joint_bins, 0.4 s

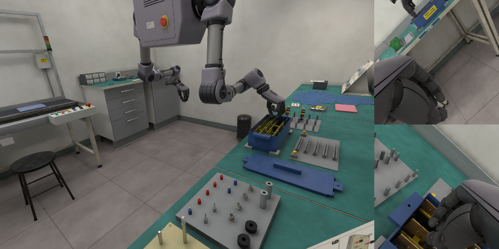R joints -19 4 111 -34 -86 82, 299 -397 99, 0 -3 -100, 18 -98 3, 7, tips 15 36 124, 21 58 125, 5 57 125, -11 40 66, -27 38 59. L joints 8 26 86 68 -96 -95, 408 324 72, 5 -9 -99, 10 99 -9, 8, tips 15 -35 124, 21 -58 125, 5 -58 125, -11 -40 66, -27 -38 59. Torso joints 584. Base. Camera -670 -659 427, 69 62 -36, 65 -76 -6

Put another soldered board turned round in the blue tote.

156 134 114 132 115 123 19 128 128 128 128 129 129 128 129 128 128 128 128 128 128 128 128 128 128 128 128 128 21 128 128 128 128 128 128 128 128 128 128 128 128 128 128 128 128 128 128 128
